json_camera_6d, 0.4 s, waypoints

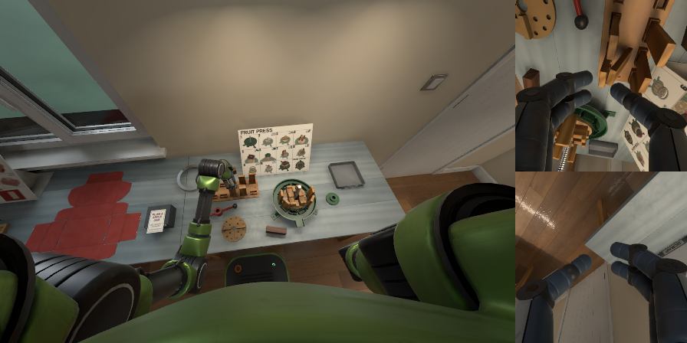R 678 221 610, 10 38 92, -83 -48 28, 20, tips 0 -19 146, 12 18 147, -12 18 147. L -121 55 858, 27 54 80, -13 -80 58, 19, tips 0 19 145, 12 -17 147, -12 -18 147. Base. Head -6 59. Camera 950, 0 -51 -86
{"right": {"position": [0.678, 0.221, 0.610], "rotation": [-0.547, 0.793, -0.269, -0.832, -0.477, 0.285], "gripper": 0.020, "thumb": [0.000, -0.019, 0.146], "index": [0.012, 0.018, 0.147], "middle": [-0.012, 0.018, 0.147]}, "left": {"position": [-0.121, 0.055, 0.858], "rotation": [-0.954, 0.264, 0.144, -0.133, -0.801, 0.583], "gripper": 0.019, "thumb": [0.000, 0.019, 0.145], "index": [0.012, -0.017, 0.147], "middle": [-0.012, -0.018, 0.147]}, "base": [0.000, 0.000, 0.000], "head": [-0.101, 1.029]}

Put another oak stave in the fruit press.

{"right": {"position": [0.678, 0.221, 0.610], "rotation": [-0.547, 0.793, -0.270, -0.832, -0.476, 0.285], "gripper": 0.020, "thumb": [0.000, -0.019, 0.146], "index": [0.012, 0.018, 0.147], "middle": [-0.012, 0.018, 0.147]}, "left": {"position": [-0.142, 0.088, 0.920], "rotation": [-0.959, 0.230, 0.164, -0.095, -0.810, 0.579], "gripper": 0.019, "thumb": [0.000, 0.018, 0.145], "index": [0.012, -0.017, 0.147], "middle": [-0.012, -0.017, 0.147]}, "base": [0.000, 0.000, 0.000], "head": [-0.101, 1.029]}
